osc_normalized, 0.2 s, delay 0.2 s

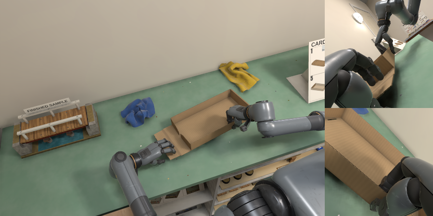R 473 -20 67, 0 0 -100, 98 20 0, 0, tips 17 39 123, 24 52 125, 6 51 123, -13 49 121. L 470 299 41, 9 -64 -76, -11 76 -65, 51, tips 17 -13 123, 27 -80 125, 6 -80 124, -16 -80 121. Camera -50 464 1027, 60 -19 -77, -38 -92 -7

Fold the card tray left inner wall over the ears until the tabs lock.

[0.000, 0.000, 0.000, 0.000, 0.000, 0.000, 1.00, 0.000, 0.000, 0.000, 0.000, 0.000, 0.000, 0.000, 0.000, 0.000, 0.000, 0.000, 0.000, 0.037, -0.039, -0.003, -0.006, 0.003, -0.008, -0.05, 0.000, 0.000, 0.000, 0.000, 0.000, 0.000, 0.000, 0.000, 0.000, 0.000, 0.000, 0.000]
